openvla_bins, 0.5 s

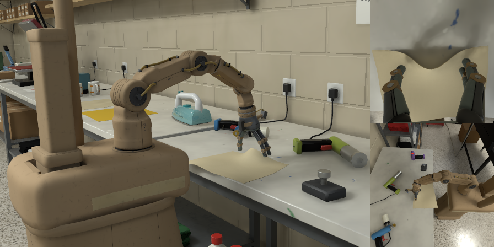R 230 89 1547, 18 94 29, 66 10 -74, 103, tips 0 -58 123, 10 60 123, -10 59 124. Camera 445, -4 -98 -20

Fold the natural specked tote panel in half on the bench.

128 146 131 128 128 128 255 128 128 128 128 128 128 128 128 128
